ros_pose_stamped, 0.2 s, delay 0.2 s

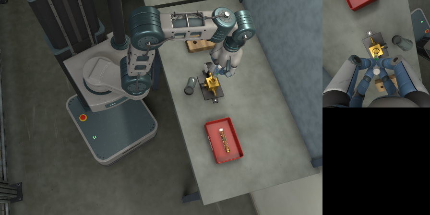R 337 391 160, -1 0 -100, -100 -7 1, 10, tips 0 -14 157, 14 0 157, 0 16 156, -15 0 156. Base. Camera 622 -126 1079, -27 24 -93, 55 84 5
pose: {position: {x: 0.3373, y: 0.3914, z: 0.1604}, orientation: {x: 0.730, y: -0.683, z: -0.003, w: 0.002}}
gripper: {position: 0.0105}
thumb: {thumb_x: 0.0000, thumb_y: -0.0137, thumb_z: 0.1566}
index: {index_x: 0.0142, index_y: 0.0000, index_z: 0.1565}
middle: {middle_x: 0.0000, middle_y: 0.0158, middle_z: 0.1564}
ring: {ring_x: -0.0152, ring_y: 0.0000, ring_z: 0.1561}
base: {forward: 0.0000, left: 0.0000, turn_left: 0.000}

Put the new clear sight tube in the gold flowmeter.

pose: {position: {x: 0.3396, y: 0.3901, z: 0.1548}, orientation: {x: 0.730, y: -0.684, z: -0.002, w: -0.001}}
gripper: {position: 0.0000}
thumb: {thumb_x: 0.0000, thumb_y: -0.0067, thumb_z: 0.1536}
index: {index_x: 0.0032, index_y: 0.0000, index_z: 0.1505}
middle: {middle_x: 0.0000, middle_y: 0.0058, middle_z: 0.1514}
ring: {ring_x: -0.0052, ring_y: 0.0000, ring_z: 0.1512}
base: {forward: 0.0001, left: 0.0000, turn_left: 0.000}
